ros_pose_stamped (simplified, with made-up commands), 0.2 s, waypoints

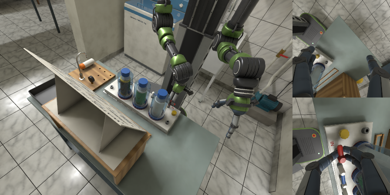R 337 135 94, 29 4 -96, 96 1 29, 10, tips 0 -14 145, 12 11 146, -12 14 146. L 400 383 252, 0 0 -100, 77 64 0, 126, tips 0 75 145, 12 -73 147, -12 -73 147. Base. Camera 907 275 750, -57 -32 -76, -60 79 12
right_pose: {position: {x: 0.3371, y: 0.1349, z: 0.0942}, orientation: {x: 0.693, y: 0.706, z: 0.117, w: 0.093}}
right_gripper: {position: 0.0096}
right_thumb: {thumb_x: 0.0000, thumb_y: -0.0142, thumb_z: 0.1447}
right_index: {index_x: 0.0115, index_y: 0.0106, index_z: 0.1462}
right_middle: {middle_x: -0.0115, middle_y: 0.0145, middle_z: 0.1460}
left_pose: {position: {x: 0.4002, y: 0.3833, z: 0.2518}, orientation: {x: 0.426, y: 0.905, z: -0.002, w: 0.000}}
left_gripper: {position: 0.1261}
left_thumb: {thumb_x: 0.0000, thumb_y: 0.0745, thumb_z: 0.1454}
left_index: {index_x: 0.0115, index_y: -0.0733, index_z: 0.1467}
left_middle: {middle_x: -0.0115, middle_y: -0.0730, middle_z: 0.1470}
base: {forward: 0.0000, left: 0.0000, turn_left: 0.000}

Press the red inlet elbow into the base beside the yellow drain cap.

right_pose: {position: {x: 0.3379, y: 0.1347, z: 0.0866}, orientation: {x: 0.693, y: 0.706, z: 0.118, w: 0.092}}
right_gripper: {position: 0.0000}
right_thumb: {thumb_x: 0.0000, thumb_y: -0.0026, thumb_z: 0.1404}
right_index: {index_x: 0.0115, index_y: 0.0006, index_z: 0.1422}
right_middle: {middle_x: -0.0115, middle_y: 0.0036, middle_z: 0.1419}
left_pose: {position: {x: 0.4004, y: 0.3832, z: 0.2517}, orientation: {x: 0.426, y: 0.905, z: -0.001, w: 0.000}}
left_thumb: {thumb_x: 0.0000, thumb_y: 0.0745, thumb_z: 0.1455}
left_index: {index_x: 0.0115, index_y: -0.0732, index_z: 0.1468}
left_middle: {middle_x: -0.0115, middle_y: -0.0729, middle_z: 0.1470}
base: {forward: 0.0000, left: -0.0001, turn_left: 0.000}
